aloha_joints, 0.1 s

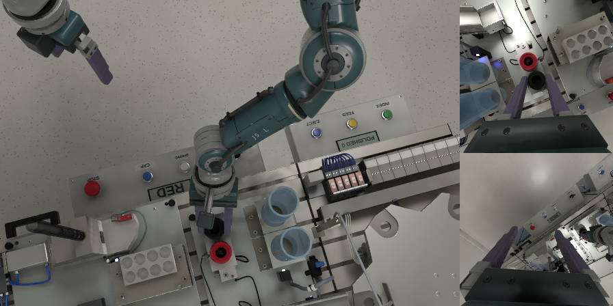R joints 76 8 -79 97 78 -100 86, 295 10 1111, 0 0 -100, 0 100 0, 80. L joints 36 41 -74 73 26 -51 -99, 392 292 870, 39 20 -90, 46 -89 0, 38. Torso joints 737. Camera 444 357 1733, -22 -13 -97, -50 87 0
[0.630, 0.709, -1.295, 1.267, 0.445, -0.885, -1.730, 0.47, 1.335, 0.138, -1.378, 1.686, 1.353, -1.752, 1.505, 1.00, 0.737]

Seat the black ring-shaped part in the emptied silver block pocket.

[0.605, 0.700, -1.295, 1.267, 0.361, -0.876, -1.670, 0.37, 1.336, 0.138, -1.378, 1.686, 1.353, -1.752, 1.504, 1.00, 0.737]
